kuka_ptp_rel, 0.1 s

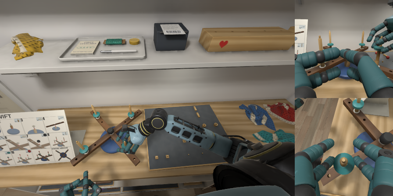R joints 10 37 -36 120 63 -63 53, 382 -24 182, 13 72 -68, 98 -18 0, 31, tips 19 -24 131, 19 23 131, -19 24 131, -19 -24 131. L joints -51 20 -13 115 -2 37 95, 320 135 192, 89 -43 16, -43 -90 0, 0, tips 1 0 133, 19 -13 105, -19 -13 106, -19 13 105. Torso joints 822. Base. Head -24 46. Camera 125 -33 724, 64 -28 -72, -41 -91 0

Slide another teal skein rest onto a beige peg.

R: PTP_REL {A1 -0.16, A2 -0.09, A3 -0.13, A4 -0.35, A5 -0.08, A6 0.30, A7 -0.34}
R: GRIP(31.0)
R: SET_middle({middle_x 0.0, middle_y -1.1, middle_z -0.5})
L: GRIP(0.4)
